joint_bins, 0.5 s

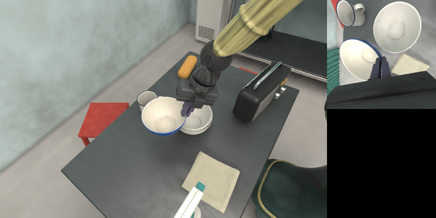R joints -38 42 -13 107 40 17 44, 536 271 177, 25 19 -95, -74 -59 -31, 4. Torso joints 681. Camera 330 594 668, 43 -46 -77, -79 -61 -8

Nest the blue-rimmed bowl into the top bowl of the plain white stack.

194 109 176 180 137 88 89 1 128
